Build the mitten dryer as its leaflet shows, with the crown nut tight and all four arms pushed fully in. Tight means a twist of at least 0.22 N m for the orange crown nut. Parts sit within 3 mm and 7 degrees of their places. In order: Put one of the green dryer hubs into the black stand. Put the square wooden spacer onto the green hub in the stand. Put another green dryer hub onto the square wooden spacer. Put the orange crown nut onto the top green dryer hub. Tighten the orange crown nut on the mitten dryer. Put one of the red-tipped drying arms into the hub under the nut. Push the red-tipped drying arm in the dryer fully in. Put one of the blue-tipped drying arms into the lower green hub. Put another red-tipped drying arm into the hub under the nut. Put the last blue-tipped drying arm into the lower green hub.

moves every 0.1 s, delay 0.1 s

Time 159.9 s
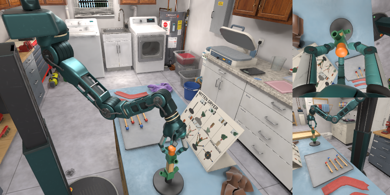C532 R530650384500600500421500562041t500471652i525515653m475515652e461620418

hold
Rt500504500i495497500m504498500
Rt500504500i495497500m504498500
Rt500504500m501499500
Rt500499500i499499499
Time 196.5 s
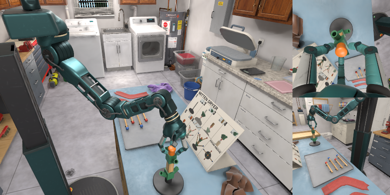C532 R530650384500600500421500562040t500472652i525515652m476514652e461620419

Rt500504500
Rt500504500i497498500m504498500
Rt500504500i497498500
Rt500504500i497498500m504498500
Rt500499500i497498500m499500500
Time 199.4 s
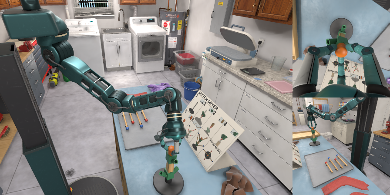C532 R530650384500600500486500599027t500479652i519511651m481511652e468613422

Rm525484484
R500502500500501500500
R500502500500506500500
R500502500501511500500
R500501500501514500500
R500501500500514501500
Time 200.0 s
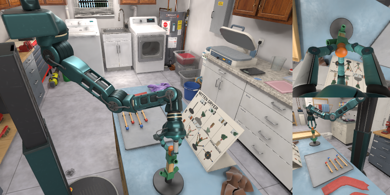C532 R530650384501600500497500600027t500479652i519511651m481511652e470611421

R500501500500509501500
R500501500500503500500t500519491i478488488m523485486
Rt500521490i476486486m525484484
Rm525484484
R500501500500501500500m525484484
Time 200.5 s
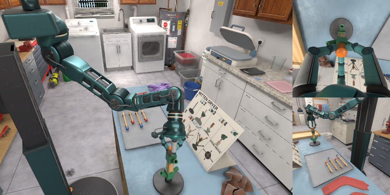C532 R530650384500600500507500600027t500479652i519511651m481511652e471610421

R500502500500506500500m525484484
R500502500500511500500m525484484
R500501500500514500500m525484484
R500501501500514501500m525484484
R501501500500509501500m525484484
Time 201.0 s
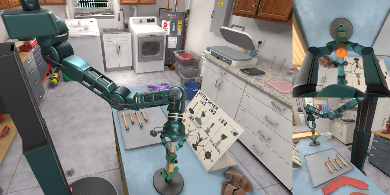C532 R530650384501600500523500597027t500479652i519511651m481511652e473606421

Rm525484484
R500501500m525484485
Rm525484485
R500501500500501500500m525484484
R500501500500506500500m525484484
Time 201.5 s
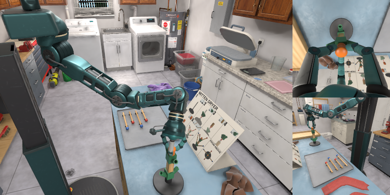C532 R530650384500600500529500596027t500479652i519511651m481511652e474605421

R500501500500511500500m525484484
R500501500500514500500m525484485
R500501500500514500500m525484485
R500501500500510500500m525484485
Rm525483484
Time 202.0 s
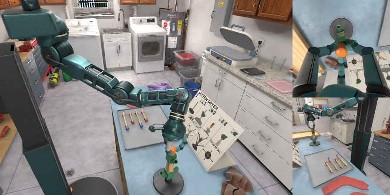C532 R530650384500600500548500588027t500479652i519511651m481511652e476600420

Rm525483484
Rm525483484
R500501500500501500500m525483485
R500501500500506500500m525483485
R500501500501511500500m525483484
R500501500501514500500m525483484
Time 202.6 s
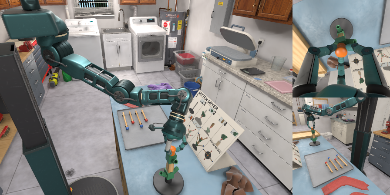C532 R530650384500600500557500582027t500478652i519511651m481511652e477597419

R500501500500514500500m525483484
R500501500500509500500m525483484
Rm525483484
Ri476487486m525483484
Rm525483484
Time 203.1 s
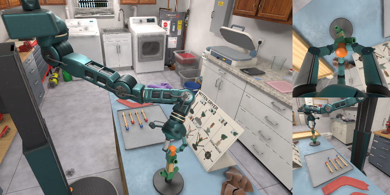C532 R530650384500600500566500575030t500477652i520512652m479512652e479592418

Rt500516493i481490490m519487489
Rt500505498i493496497m507495497
R500500500t500499500i501500500m499500500
Rt500499500
Rt500498500i501501500m499501500
Rt500498500i502501500m498501500
Rt500496500i503502500m497502500
Rt500497500
hold
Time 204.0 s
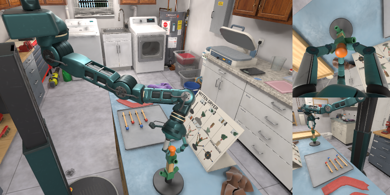C532 R530650384500600500566500575037t500473652i523513652m477514652e479592418

R500499500500497500500t500499500
R501499500500483500500t500499500i501501500m499501500
R500500500500467500500i501501501
R499501501500457500500t500499500
R499500501500451500500
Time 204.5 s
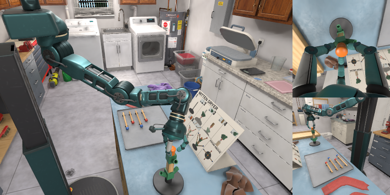C532 R530650384500600501529499596041t500472652i525514652m475514652e474604421

R499500501500446500500
R499500499500445499500
R499500499500445499500
R499500499500445500500
R500500499499455500500
